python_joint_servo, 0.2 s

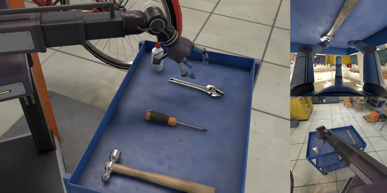R joints -81 96 96 -5 -52 -53, 218 770 889, 15 60 -79, -73 61 32, 53, tips 0 -34 147, 30 17 147, -30 17 147. Torso joints 601. Camera 1003 281 1591, -68 26 -68, 35 94 1
arm.servo_j([-1.406, 0.096, 0.096, -0.084, -0.908, -0.922])
arm.gripper.move(0.053)
arm.move_thumb(0.000, -0.034, 0.147)
arm.move_index(0.030, 0.017, 0.147)
arm.move_middle(-0.030, 0.017, 0.147)
torso.move(0.601)

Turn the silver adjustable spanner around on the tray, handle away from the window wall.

arm.servo_j([-1.399, 0.134, 0.134, -0.067, -1.233, -0.938])
arm.gripper.move(0.052)
